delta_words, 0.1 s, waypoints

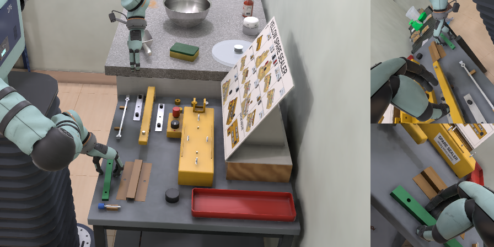R -190 957 1029, 1 100 0, 100 -1 3, 27, tips 12 19 104, 18 58 105, 3 59 105. L -137 783 1351, 0 100 0, -14 0 99, 33, tips 13 -16 104, 18 -62 105, 3 -62 105. Base. Camera 1769, 2 60 80, 100 -4 0

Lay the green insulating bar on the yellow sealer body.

R right 0 tipaway 0 close 8t500505500i500495500m500495500 L right 5 down 3 away 2 ccw 2 close 2t500498500i499500500m500501500 B500500500
